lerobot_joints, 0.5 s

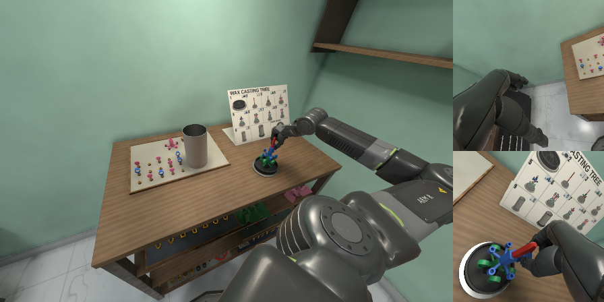R joints 100 124 -92 112 72 -56 24, 268 -639 118, 3 -5 -100, 85 -52 5, 0, tips 15 39 124, 19 53 125, 6 45 62, -10 43 56, -22 42 51. L joints 139 20 -67 88 97 -116 71, 367 50 510, 0 1 -100, -100 0 0, 96, tips 15 12 123, 21 -106 124, 4 -106 125, -13 -107 122, -28 -104 102. Torso joints 250. Head -49 37. Camera 96 -68 529, 48 -60 -64, -75 -66 6
{"right_j1.pos": 100.0, "right_j2.pos": 124.1, "right_j3.pos": -91.9, "right_j4.pos": 112.4, "right_j5.pos": 71.7, "right_j6.pos": -56.4, "right_j7.pos": 23.7, "right_grip.pos": 0, "right_thumb_x.pos": 15.2, "right_thumb_y.pos": 39.3, "right_thumb_z.pos": 124.1, "right_index_x.pos": 19.1, "right_index_y.pos": 52.9, "right_index_z.pos": 125.4, "right_middle_x.pos": 6.3, "right_middle_y.pos": 45.0, "right_middle_z.pos": 62.5, "right_ring_x.pos": -9.7, "right_ring_y.pos": 42.6, "right_ring_z.pos": 56.0, "right_little_x.pos": -21.8, "right_little_y.pos": 41.7, "right_little_z.pos": 50.6, "left_j1.pos": 139.2, "left_j2.pos": 19.7, "left_j3.pos": -66.5, "left_j4.pos": 87.5, "left_j5.pos": 96.7, "left_j6.pos": -116.3, "left_j7.pos": 70.7, "left_grip.pos": 100, "left_thumb_x.pos": 15.3, "left_thumb_y.pos": 12.0, "left_thumb_z.pos": 123.1, "left_index_x.pos": 21.1, "left_index_y.pos": -105.7, "left_index_z.pos": 124.2, "left_middle_x.pos": 4.0, "left_middle_y.pos": -106.2, "left_middle_z.pos": 125.3, "left_ring_x.pos": -12.5, "left_ring_y.pos": -106.9, "left_ring_z.pos": 121.5, "left_little_x.pos": -28.1, "left_little_y.pos": -104.4, "left_little_z.pos": 102.2, "t1.pos": 249.6, "pan.pos": -48.9, "tilt.pos": 36.6}

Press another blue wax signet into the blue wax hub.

{"right_j1.pos": 100.0, "right_j2.pos": 124.1, "right_j3.pos": -91.8, "right_j4.pos": 112.4, "right_j5.pos": 71.7, "right_j6.pos": -56.4, "right_j7.pos": 23.8, "right_grip.pos": 8, "right_thumb_x.pos": 15.1, "right_thumb_y.pos": 30.8, "right_thumb_z.pos": 124.0, "right_index_x.pos": 16.1, "right_index_y.pos": 62.3, "right_index_z.pos": 125.3, "right_middle_x.pos": 6.3, "right_middle_y.pos": 43.9, "right_middle_z.pos": 72.1, "right_ring_x.pos": -9.6, "right_ring_y.pos": 40.2, "right_ring_z.pos": 63.6, "right_little_x.pos": -22.0, "right_little_y.pos": 39.8, "right_little_z.pos": 56.9, "left_j1.pos": 139.2, "left_j2.pos": 19.7, "left_j3.pos": -66.5, "left_j4.pos": 87.5, "left_j5.pos": 96.7, "left_j6.pos": -116.3, "left_j7.pos": 70.7, "left_grip.pos": 100, "left_thumb_x.pos": 15.3, "left_thumb_y.pos": 12.0, "left_thumb_z.pos": 123.1, "left_index_x.pos": 21.1, "left_index_y.pos": -105.7, "left_index_z.pos": 124.2, "left_middle_x.pos": 4.0, "left_middle_y.pos": -106.2, "left_middle_z.pos": 125.3, "left_ring_x.pos": -12.5, "left_ring_y.pos": -106.9, "left_ring_z.pos": 121.5, "left_little_x.pos": -28.1, "left_little_y.pos": -104.4, "left_little_z.pos": 102.2, "t1.pos": 249.6, "pan.pos": -48.9, "tilt.pos": 36.6}
